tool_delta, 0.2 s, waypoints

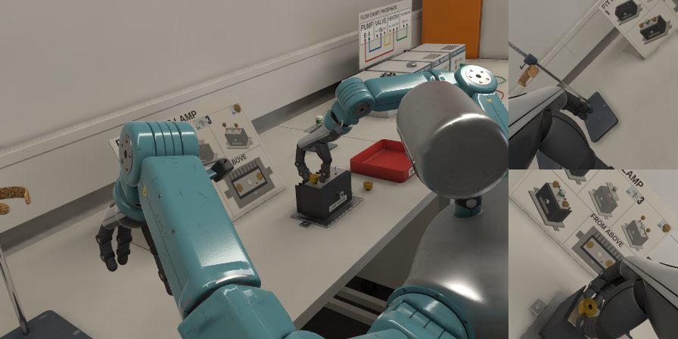R 95 493 1102, 0 100 -1, -78 1 63, 24, tips 15 28 124, 24 67 125, 6 66 125. L -187 371 569, 0 100 0, 75 0 -66, 96, tips 15 12 123, 21 -106 124, 4 -106 125. Base. Camera 603, -4 39 92, 99 10 0

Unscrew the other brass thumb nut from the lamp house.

R501502500499500556499t500501500i500499500m501499500 L500500501 B500500500
